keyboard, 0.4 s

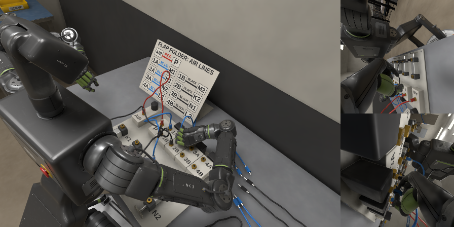R 81 761 621, -59 46 66, -74 2 -67, 1, tips 16 35 106, 18 57 108, 6 45 63, -10 43 55, -22 42 50. L -302 615 754, 61 79 -8, 13 0 99, 13, tips 15 -27 124, 15 -67 125, 6 -44 74, -10 -41 66, -21 -39 60. Base. Camera 826, 4 71 70, 100 -6 0

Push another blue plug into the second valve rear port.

R> f5 w1 x1 L> x1
